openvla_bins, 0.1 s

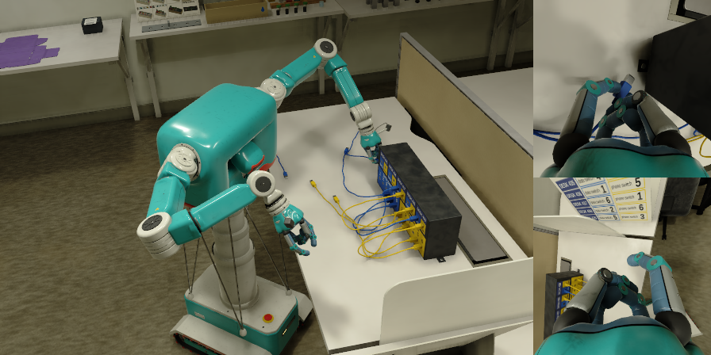R 113 184 1442, 60 79 15, -61 33 72, 0, tips 0 18 96, 19 0 123, 0 -16 67, -18 0 123. L 445 -72 2202, 37 84 39, 79 -7 -60, 0, tips 0 -18 96, 11 0 121, 0 16 67, -12 0 121. Base. Camera 2014, -7 -81 -58

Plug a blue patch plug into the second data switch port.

128 128 128 128 128 128 0 128 128 128 128 128 128 128 128 128 128 128 128 112 138 118 128 118 121 0 128 128 128 128 128 128 128 128 128 128 128 128 128 128 128
